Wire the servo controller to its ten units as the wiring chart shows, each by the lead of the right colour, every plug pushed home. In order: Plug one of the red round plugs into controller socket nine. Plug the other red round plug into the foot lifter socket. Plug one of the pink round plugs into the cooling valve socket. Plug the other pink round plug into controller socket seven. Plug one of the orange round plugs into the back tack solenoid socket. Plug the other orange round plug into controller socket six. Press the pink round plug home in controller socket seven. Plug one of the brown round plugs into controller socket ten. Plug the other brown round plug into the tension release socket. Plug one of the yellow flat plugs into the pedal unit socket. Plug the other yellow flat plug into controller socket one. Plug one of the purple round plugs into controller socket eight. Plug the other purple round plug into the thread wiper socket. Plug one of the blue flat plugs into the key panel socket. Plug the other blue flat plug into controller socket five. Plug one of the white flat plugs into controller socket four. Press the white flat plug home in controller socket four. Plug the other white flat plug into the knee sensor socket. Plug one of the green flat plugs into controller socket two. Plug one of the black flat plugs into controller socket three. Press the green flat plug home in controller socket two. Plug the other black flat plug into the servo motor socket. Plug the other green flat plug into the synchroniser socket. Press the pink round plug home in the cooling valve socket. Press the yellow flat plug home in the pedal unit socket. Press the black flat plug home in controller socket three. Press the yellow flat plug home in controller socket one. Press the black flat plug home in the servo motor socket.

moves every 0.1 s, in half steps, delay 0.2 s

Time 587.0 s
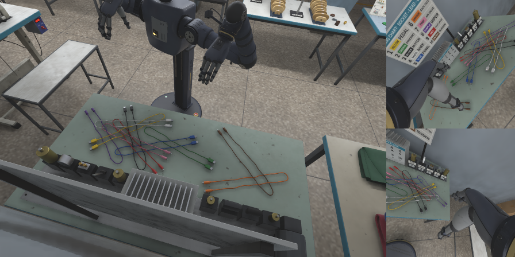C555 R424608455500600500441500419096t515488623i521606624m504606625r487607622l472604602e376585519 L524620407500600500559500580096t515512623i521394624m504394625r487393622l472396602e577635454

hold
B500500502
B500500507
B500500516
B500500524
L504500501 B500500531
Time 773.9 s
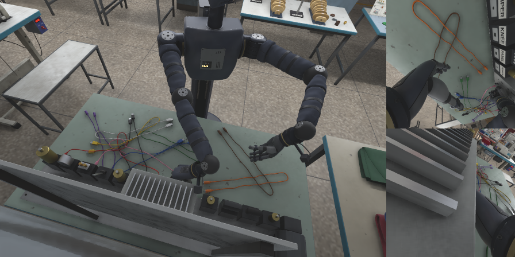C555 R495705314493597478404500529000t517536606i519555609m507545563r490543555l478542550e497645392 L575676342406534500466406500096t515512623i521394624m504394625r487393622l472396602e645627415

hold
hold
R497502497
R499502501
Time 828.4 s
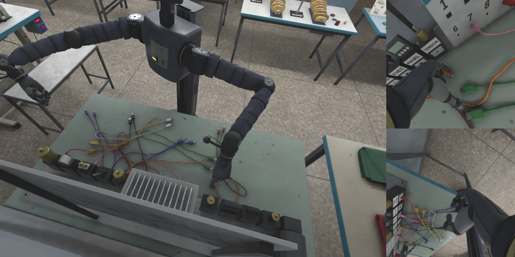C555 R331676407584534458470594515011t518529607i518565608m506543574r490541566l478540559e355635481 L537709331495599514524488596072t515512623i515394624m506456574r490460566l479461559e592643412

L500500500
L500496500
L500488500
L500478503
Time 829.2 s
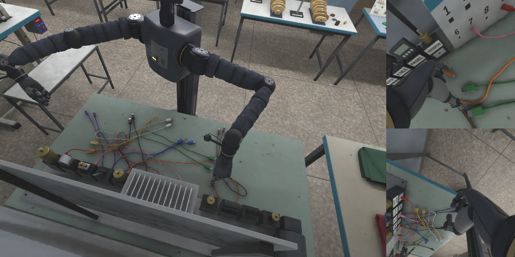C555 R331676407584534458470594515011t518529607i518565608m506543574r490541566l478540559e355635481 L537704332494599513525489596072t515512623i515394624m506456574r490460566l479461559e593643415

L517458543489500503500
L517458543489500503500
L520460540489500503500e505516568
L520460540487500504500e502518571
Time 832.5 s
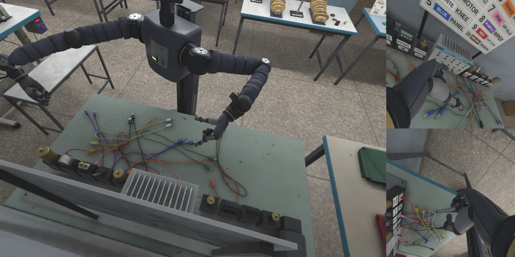C555 R331675407584534458470594515011t518529607i518565608m506543574r490541566l478540559e355634481 L512654357403523506499470595072t515512623i515394624m506456574r490460566l479461559e597643448

L500436475556480574500e500500492
L510442468560482575500e500498492
L519452465563482578500e500500492
L527464459567480580500e500500494
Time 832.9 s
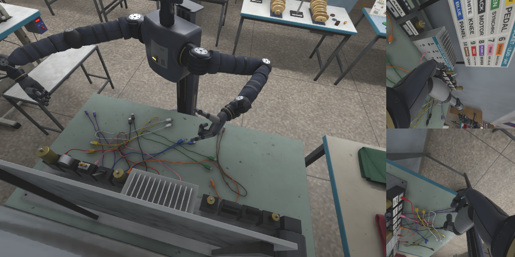C555 R331676407584534458470594515011t518529607i518565608m506543574r490541566l478540559e355635481 L510638352405469489512437577072t515512623i515394624m506456574r490460566l479461559e597642446

L531478455572482578500e501500493
L534492455572482578500e500498492
L536506456575482578500
L536520459576484577500
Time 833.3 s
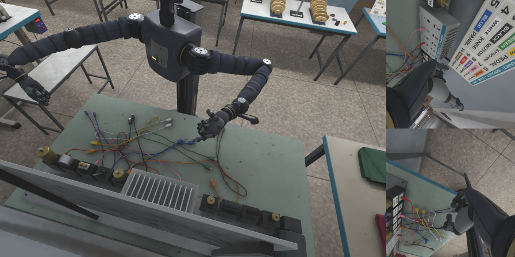C555 R331676407584534458470594515011t518529607i518565608m506543574r490541566l478540559e355635481 L517630341439437453546423543072t515512623i515394624m506456574r490460566l479461559e597642445

L533534462579484577500
L528548469579484577500
L520558477579486574500
L513562487579486571500
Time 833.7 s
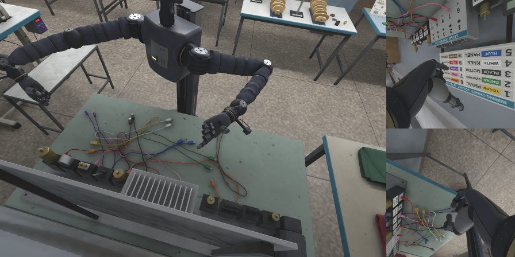C555 R331676407584534458469594515011t518529607i518565608m506543574r490541566l478540559e355635481 L526636331481453414583445512072t515512623i515394624m506456574r490460566l479461559e597642443

L510564496576486568500e500494494
L506560503570484563500e500504497
L506552509563486556500e499504499
L506540511556488548500e499504501
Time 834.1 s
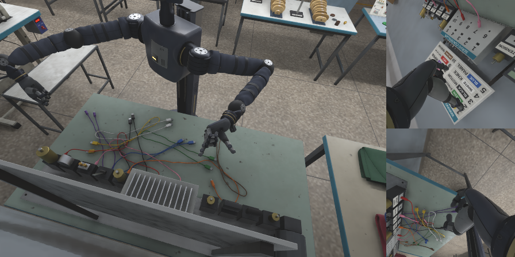C555 R331676407584534458470594515011t518529607i518565608m506543574r490541566l478540559e355635481 L530651328503504400600491503072t515512623i515394624m506456574r490460566l479461559e597641442

L507528510549488544500e500504503
L506520511542490540500e499506504
L504514513537492537500e499508507
L500508514534494537500e499506507
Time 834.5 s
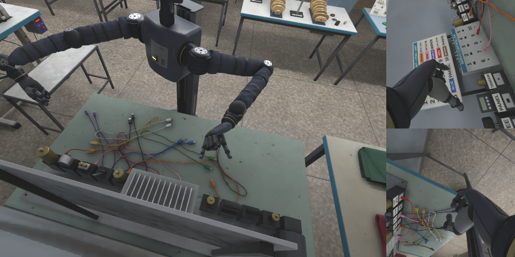C555 R331676407584534458470594515011t518529607i518565608m506543574r490541566l478540559e355635481 L531661331504544411596523515072t515512623i515394624m506456574r490460566l479461559e597642443

L497504514531496534500e500506506
L496500516528498531500e499506504
L493498516527500530500e499508504
L493492516524502530500e499506504
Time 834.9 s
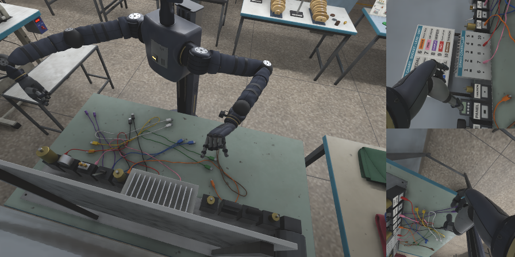C555 R331676407584534458470594515011t518529607i518565608m506543574r490541566l478540559e355635481 L531663334492564424587542527072t515512623i515394624m506456574r490460566l479461559e597643444

L493490516522502528500e499504504
L491490514520502526500e499504504
L490490513517502523500e500504503
L491490514514502520500e499506504
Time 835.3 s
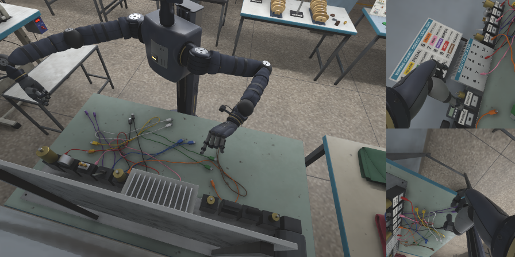C555 R331676407584534458470594515011t518529607i518565608m506543574r490541566l478540559e355635481 L529662338477573436576554535072t515512623i515394624m506456574r490460566l479461559e597644445

L493488513513502518500e499506504
L494488508510504516500e500502500
L496492507508504511500e500502500
L496492504506502509500
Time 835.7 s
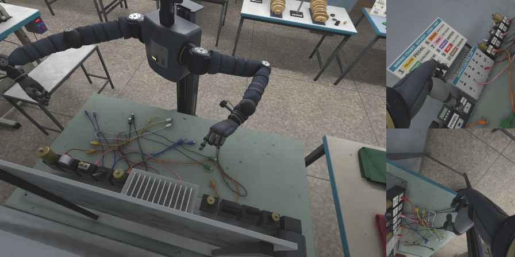C555 R331676407584534458470594515011t518529607i518565608m506543574r490541566l478540559e355635481 L526660341465575444569561539072t515512623i515394624m506456574r490460566l479461559e597645446

L497494503504500507500
hold
hold
Lt500497501i501501500
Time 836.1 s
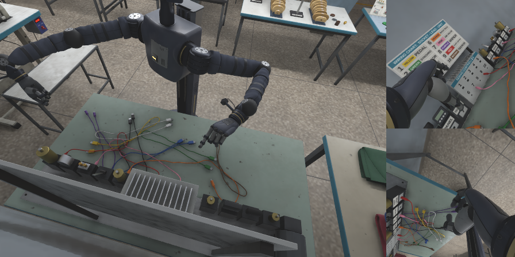C555 R331676407584534458470594515011t518529607i518565608m506543574r490541566l478540559e355635481 L525659342459575448565564541072t515512623i515394624m506456574r490460566l479461559e596646446

L501506499504502499500t500489502i500509502
L503514494509504494500t500487501i500512501
L506522489514506492500t500489500i500515496
L509528486518508490500t500492496i500512492
L510534482521510487500t500491490i501513483
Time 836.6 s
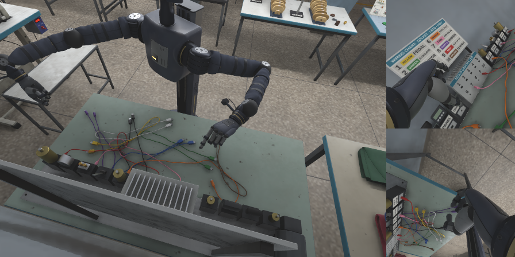C555 R331676407584534458470594515011t518529607i518565608m506543574r490541566l478540559e355635481 L526661341460578452568560542054t515500625i515406625m506456574r490460566l479461559e597643443

L511540480524512485500t500488483i501511487
L511544480527512485500t500490486i501510492
L514544480527512485500t501489492i501510499
L514544480526512483500t501490497
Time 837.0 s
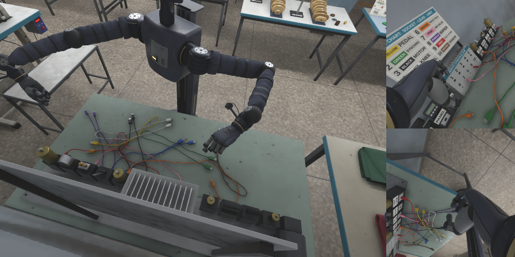C555 R331676407584534458470594515011t518529607i518565608m506543574r490541566l478540559e355635481 L528669338465588469576546546031t516486611i516424608m506456574r490460566l479461559e597638432

L513544479526512483500t501489499i500505500
L513546479527512485500t500498500i500502499
L514546480527512485500t500498498i501508496m500500498r500500498l500500499
L511548480526512483500t500501500i500502500m499500500r500500501l500500501
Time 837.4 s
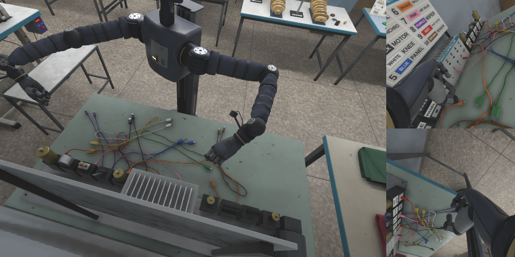C555 R331676407584534458469594515011t518529607i518565608m506543574r490541566l478540559e355635481 L532679335474596490585528546015t517474607i517433608m506456574r490460566l479461559e595634419

L511550477526512483500t501497500i500500501m500500501r500500501
L511558469526512483500t500497499i500502500m500500501r500500501l501500500
L513568462524512485500t501490497i502509496m500500497r500500497l500500497
L509566460516508490500t500499500i500499500m500500501r499500500l500500499
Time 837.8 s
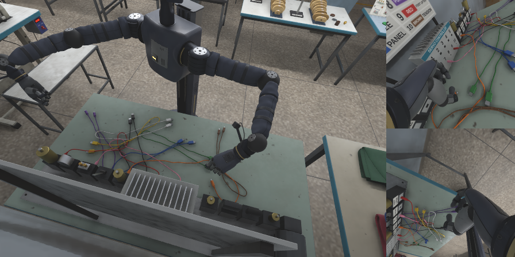C555 R331676407584534458469594515011t518529607i518565608m506543574r490541566l478540559e355635481 L535690331485598511591509541012t517473606i518435607m506457574r490460566l479461560e589632403

L506556463m500500501r500500501l500500501
L503538475t500504502
L502524484
L500514492
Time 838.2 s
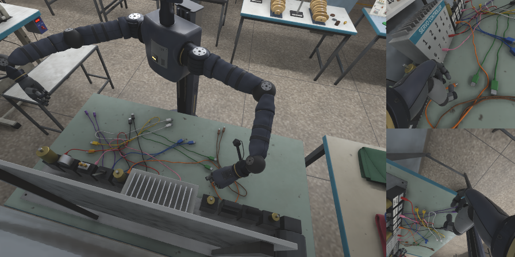C555 R331676407584534458469594515011t518529607i518565608m506543574r490541566l478540559e355635481 L537703323491597522593500537009t517470606i518436607m506457574r490460566l479461559e581633391

hold
hold
L501498501
hold
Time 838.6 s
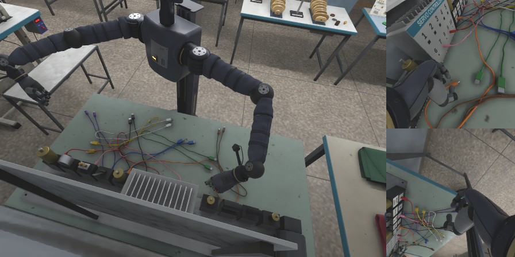C555 R331676407584534458470594515011t518529607i518565608m506543574r490541566l478540559e355635481 L537705321491597521593500537010t518471606i518435607m506457574r490460566l479461560e580633390

hold
L499502499
L497506497500502500500
L496512499
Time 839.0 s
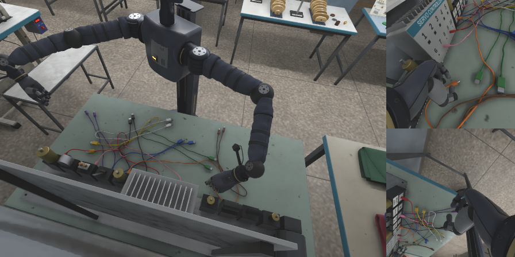C555 R331676407584534458470594515011t518529607i518565608m506543574r490541566l478540559e355635481 L537705321491597521593500538010t518471606i518435607m506457574r490460566l479461560e580633390

L496514499500504500500
L494516497
L494518497500504500500
L494516497
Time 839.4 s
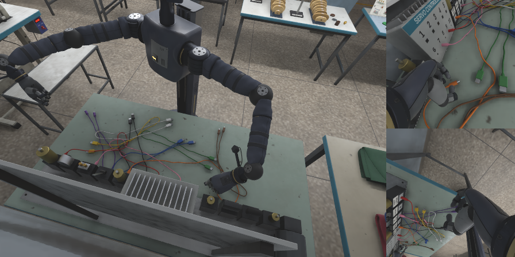C555 R331676407584534458470594515011t518529607i518565608m506543574r490541566l478540559e355635481 L536708321492597521594500535010t518471606i518435607m506457574r490460566l479461560e578633387

L496514499499504499500
L499510499
L499508499
L499504499
